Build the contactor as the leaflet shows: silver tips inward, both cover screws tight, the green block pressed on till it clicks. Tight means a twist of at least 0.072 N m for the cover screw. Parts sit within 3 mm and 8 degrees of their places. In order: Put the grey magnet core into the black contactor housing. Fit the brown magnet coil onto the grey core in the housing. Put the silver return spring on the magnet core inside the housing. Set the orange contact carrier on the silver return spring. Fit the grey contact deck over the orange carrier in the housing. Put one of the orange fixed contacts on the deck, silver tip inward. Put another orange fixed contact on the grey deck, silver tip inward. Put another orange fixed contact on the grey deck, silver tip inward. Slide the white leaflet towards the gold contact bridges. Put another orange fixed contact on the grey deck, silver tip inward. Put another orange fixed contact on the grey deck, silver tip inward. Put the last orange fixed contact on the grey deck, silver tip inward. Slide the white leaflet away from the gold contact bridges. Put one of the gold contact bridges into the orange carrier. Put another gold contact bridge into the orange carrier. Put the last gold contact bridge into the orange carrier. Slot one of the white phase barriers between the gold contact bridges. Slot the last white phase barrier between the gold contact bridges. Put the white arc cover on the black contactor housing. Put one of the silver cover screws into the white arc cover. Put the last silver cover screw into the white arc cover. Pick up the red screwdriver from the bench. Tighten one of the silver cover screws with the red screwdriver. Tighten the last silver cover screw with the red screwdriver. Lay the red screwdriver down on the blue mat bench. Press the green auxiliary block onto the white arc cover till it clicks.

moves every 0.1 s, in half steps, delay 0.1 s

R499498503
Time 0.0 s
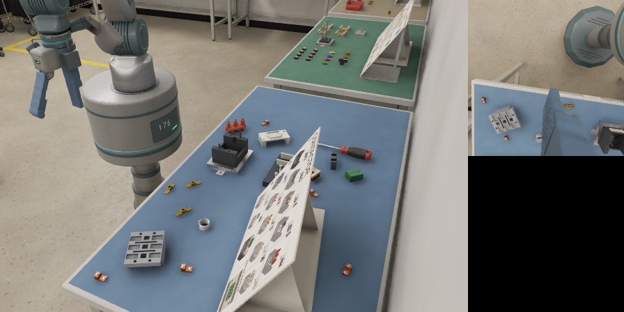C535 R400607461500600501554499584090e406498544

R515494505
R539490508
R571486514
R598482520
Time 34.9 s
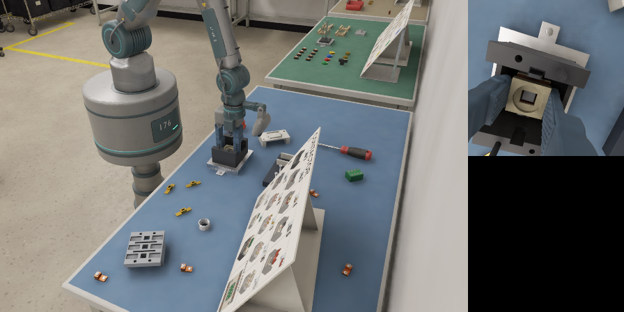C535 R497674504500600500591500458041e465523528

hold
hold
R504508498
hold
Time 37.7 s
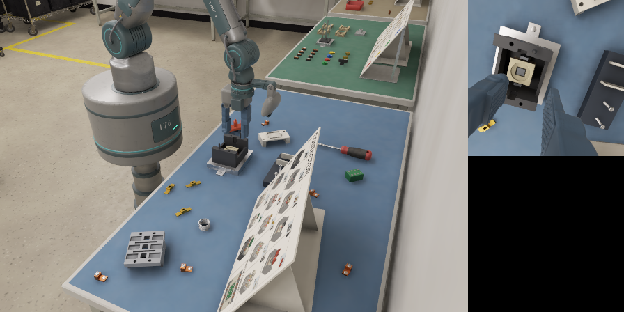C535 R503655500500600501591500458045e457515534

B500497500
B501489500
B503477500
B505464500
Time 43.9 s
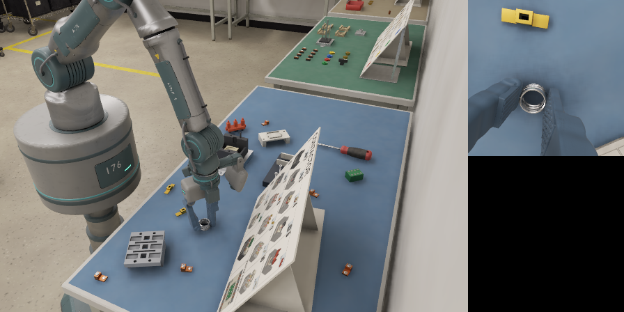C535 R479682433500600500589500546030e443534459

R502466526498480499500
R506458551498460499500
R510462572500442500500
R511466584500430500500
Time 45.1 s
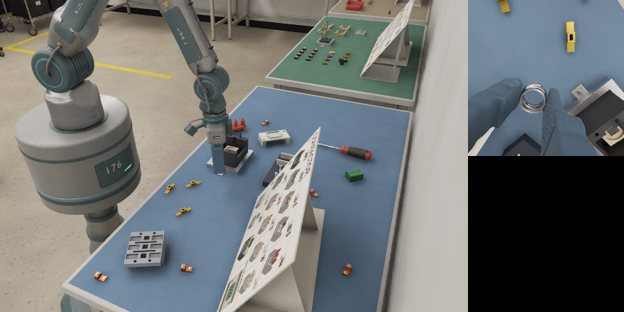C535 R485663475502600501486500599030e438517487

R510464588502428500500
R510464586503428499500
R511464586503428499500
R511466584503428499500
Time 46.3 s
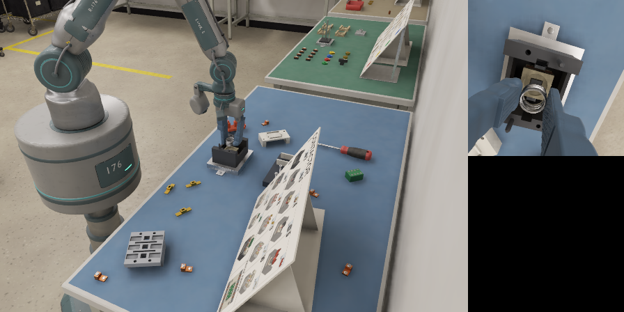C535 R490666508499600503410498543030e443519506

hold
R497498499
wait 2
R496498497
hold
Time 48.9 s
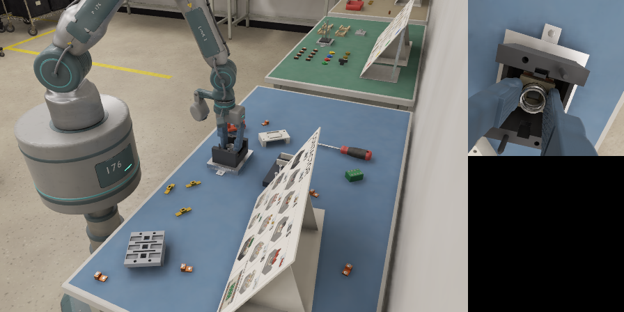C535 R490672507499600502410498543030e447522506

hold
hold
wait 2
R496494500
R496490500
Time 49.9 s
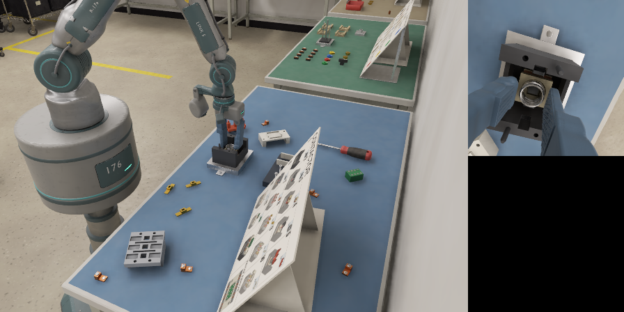C535 R489667507499600502410498543035e445520506

R497444499
R497444504500502500500
R502452523500512500500
R507464552501524502505
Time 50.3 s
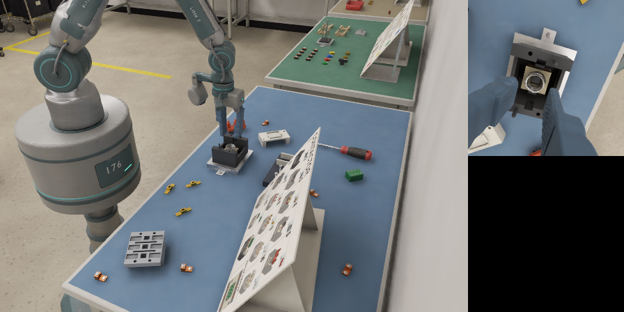C535 R489657508499600502410498544035e437514506

R511486587502538504500
R514500608504550502500
R513510619504554502500
R514510621505556503500
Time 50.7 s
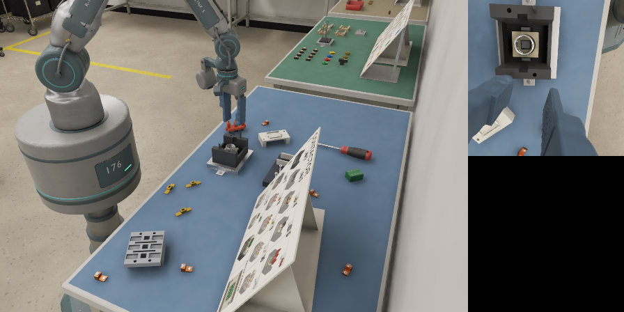C535 R492655526498600503426496568040e436514514

R515510622506556503500
R515514618506554502500
R512530601504546501500
R510546580504536502500
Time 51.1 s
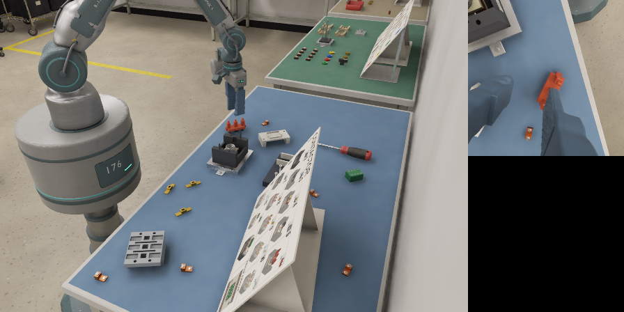C535 R496658550498600506457494590040e440518526

R504552545504522502500
R500546517
R497526501
hold
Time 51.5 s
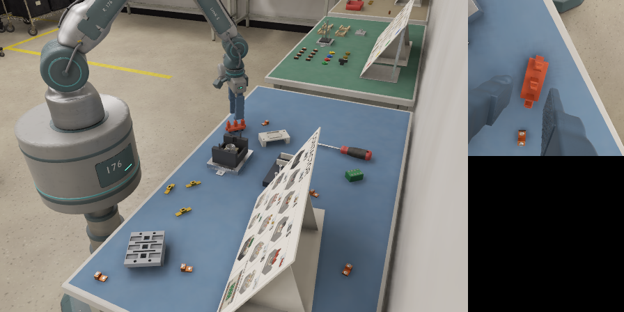C535 R497667558497600507469493595040e445526533

hold
R496502494501498498500
R494508492
R494520494
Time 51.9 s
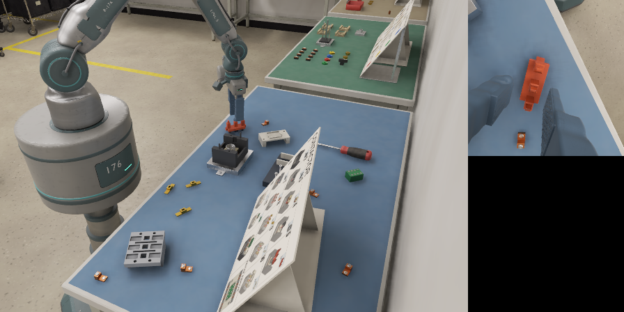C535 R497668558498600507469492595040e446527533

R494528500
R495536503
R497538501
R497536501
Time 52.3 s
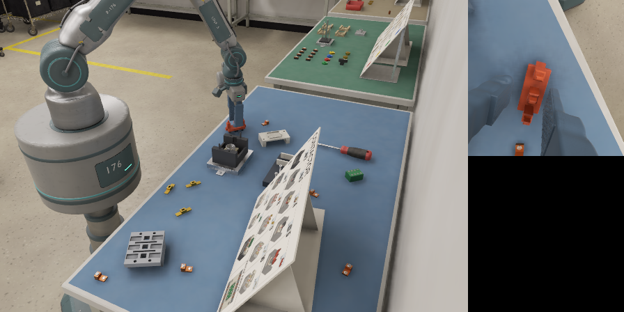C535 R496674557498600507469492595040e449530534

R497530501
R496516501
R496504499
hold
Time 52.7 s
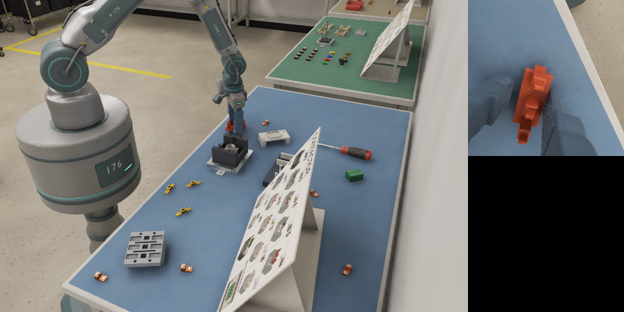C535 R496681558498600507468492595040e452534535

R498496499503500499461
hold
R498496499500500500500
hold
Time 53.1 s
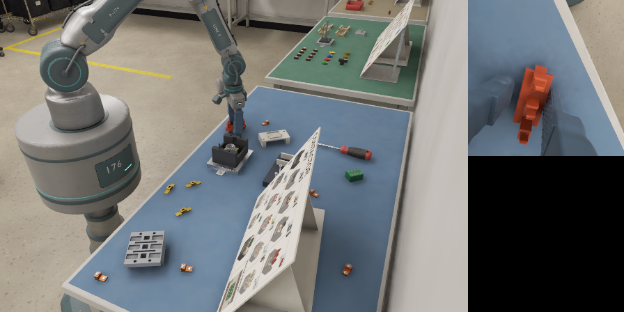C535 R496681558498600508468492595032e452534535

hold
hold
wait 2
R498474499
R498448499
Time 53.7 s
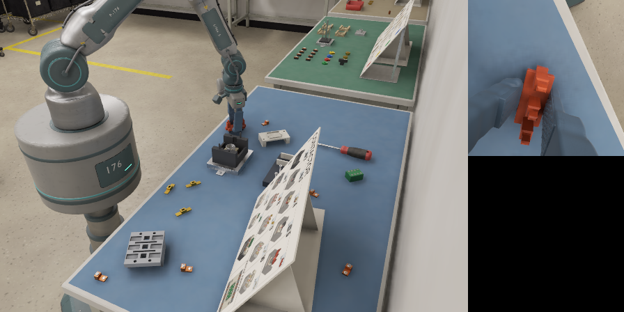C535 R496680558498600508468492595029e452534535

R497414495
R494398485500496500500
R492404455500480500500
R487424421500462500500
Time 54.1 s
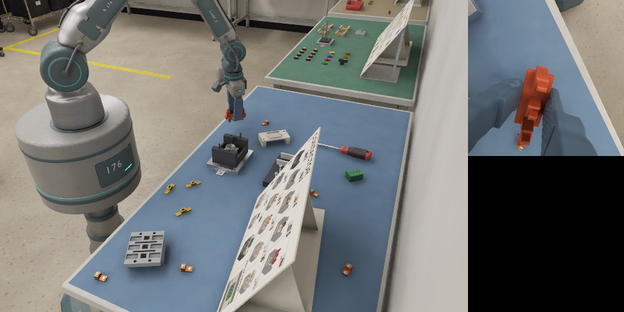C535 R496666557499600508468492594029e444524531

R484448393501452503500
R483464380501448503500
R483474378499446502500
R483474378500444500500
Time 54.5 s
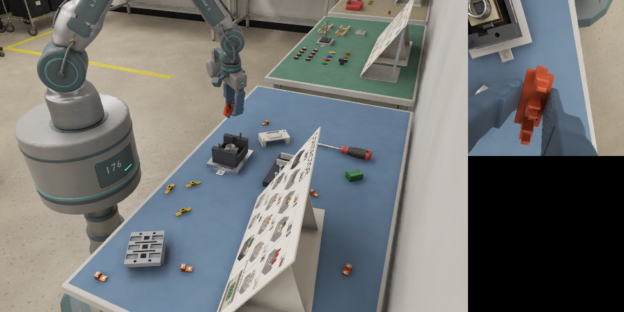C535 R493654538496599509441490580029e438516519

R480476378499442501500
R480486383499446501500
R486524414498460501500
R491562447498478501500
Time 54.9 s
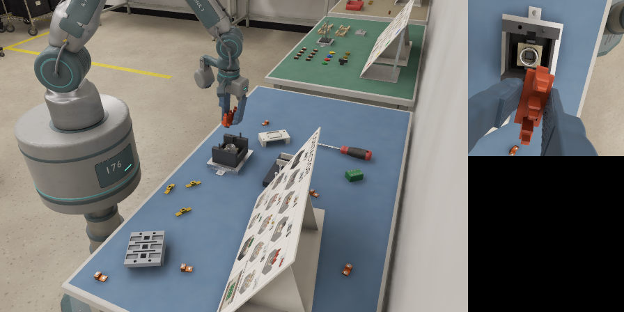C535 R491650517493599509417489555029e435512507

R495572478
R496556493498498501500
R496528500
R497508499
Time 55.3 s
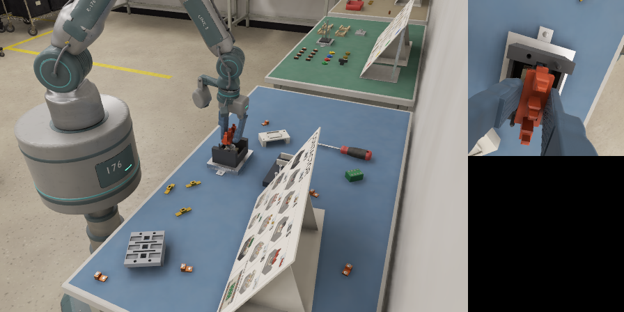C535 R490661507490599507410488543029e443519504

hold
hold
hold
R497500499
R498504501499498498500
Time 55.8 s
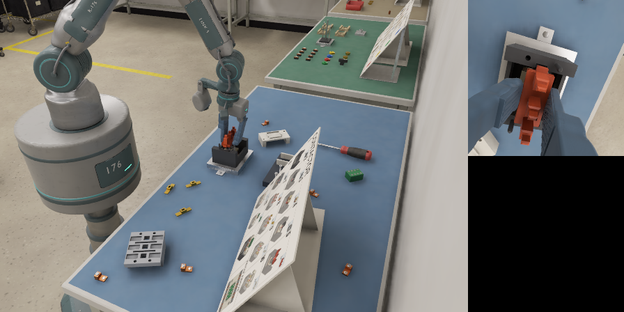C535 R489664507490599507410488543029e444520504

R498506501
R498506501
R497506499
R497508499
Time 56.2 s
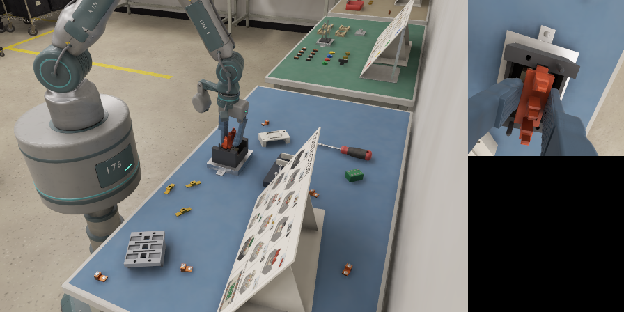C535 R489665507491599506410489542029e445520504

R497508499
R497506499
R497506499
R497506499
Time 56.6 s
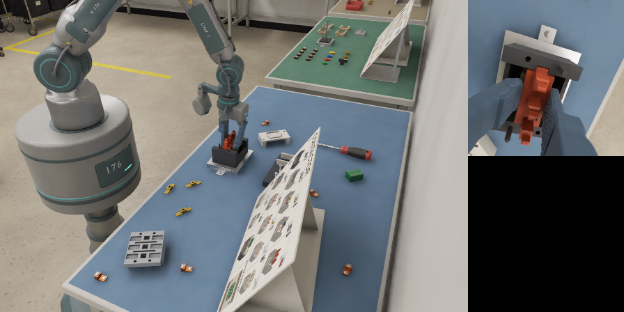C535 R489667507491599506410489542029e446522504

R498506501
hold
R497496499
hold
hold
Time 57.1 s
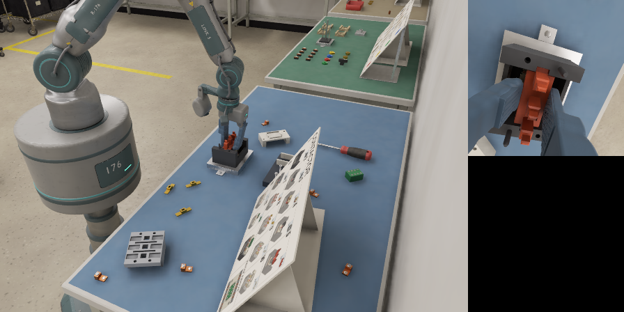C535 R489668507491599506410489542029e447522504

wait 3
R498498501500500500514
R496498502500500500506
hold
hold
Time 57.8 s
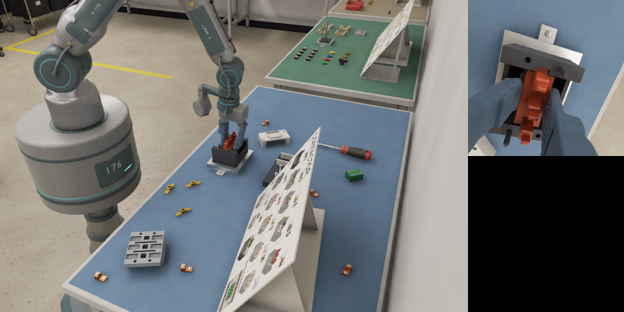C535 R489668507491599506410489542029e447522504

hold
hold
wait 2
R496494500
R496490500
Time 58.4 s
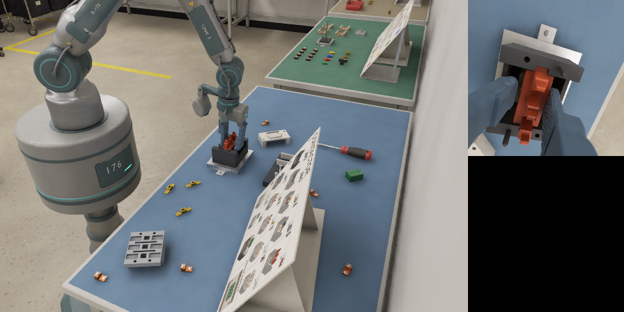C535 R489668507491599506410489542035e447522504

R496482500
R497472499
R497460499
R497452499
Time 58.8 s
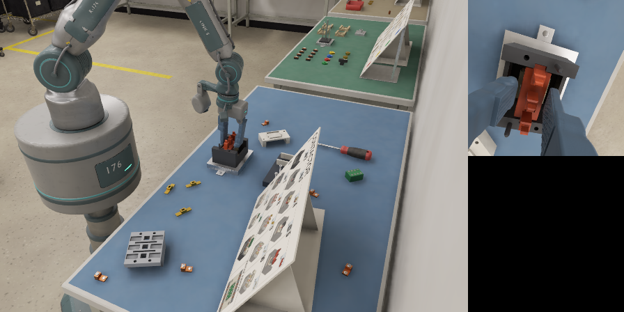C535 R489665507491599506410489542035e445520504

R497448499
R496448495500502500500
R491456480500516500500
R482466458500532500540
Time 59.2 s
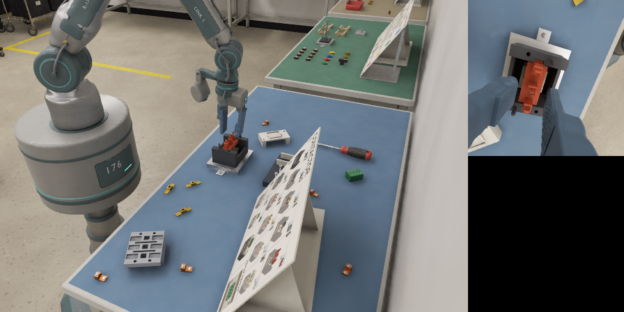C535 R489655507491599506410489543035e438515504

R473484431499550498540
R467502415499564498540
R465512406499572498540
R465512406496572498534
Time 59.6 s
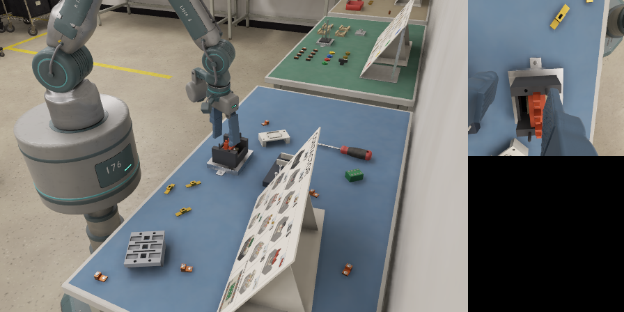C535 R485652495494599508428490569056e433511498

R464510404496570499500
R464510405496570500500
R463512402496572498500
R465512403496572499500
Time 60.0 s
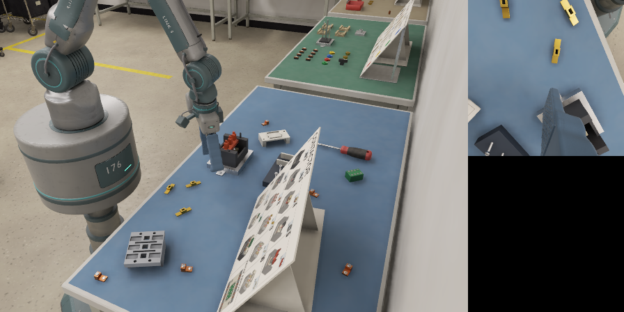C535 R477656473500600508477492597090e430511488

R464512404496572501500
R464512404496572502500
R464512405494572503500
R463512404494570501500
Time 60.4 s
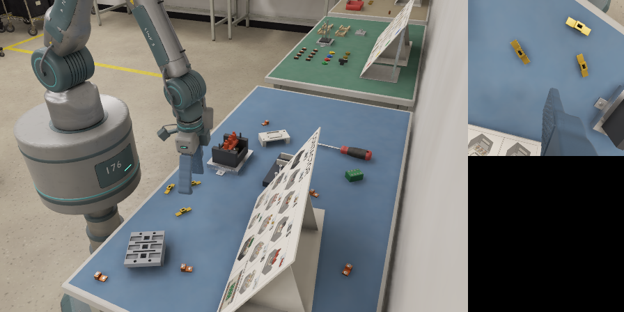C535 R470658454503600506528494596090e427512477

R464512405496570501500
R463512404496572502500
R465512405497572502500
R465512406496570504500
